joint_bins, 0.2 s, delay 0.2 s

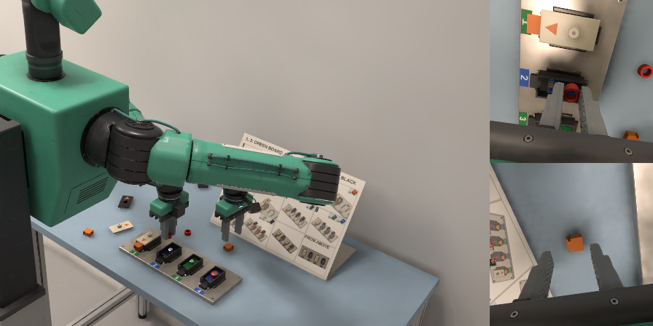R joints 77 49 -111 112 -111 65 -15, 480 -234 60, 0 0 -100, -99 10 0, 44. L joints 68 1 -104 106 -115 84 19, 337 -115 80, 0 2 -100, 100 -1 0, 19. Torso joints 800. Base. Camera -720 -1057 1126, 72 48 -49, 59 -80 8

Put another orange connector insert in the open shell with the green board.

128 128 128 128 128 128 128 103 127 127 126 126 127 127 128 43 128 128 128 128
